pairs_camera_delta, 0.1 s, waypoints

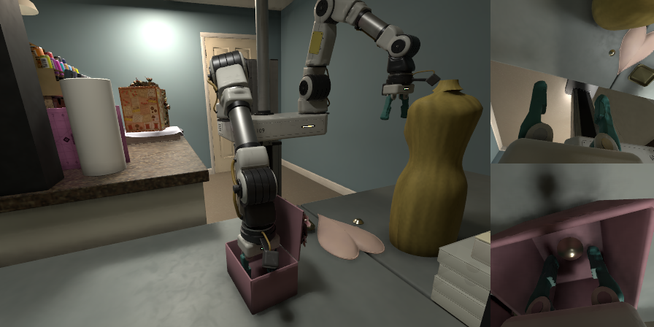R 29 229 477, 4 97 26, -90 15 -41, 44. L 469 -151 717, 4 96 26, -94 13 -31, 72. Camera 1107, -4 -96 -26

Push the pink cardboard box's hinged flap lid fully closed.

R: position x=-3 y=-25 z=-4 rotation rx=+0.4 ry=+0.0 rz=+0.0 | L: position x=+0 y=+0 z=+0 rotation rx=-0.1 ry=+0.0 rz=+0.0
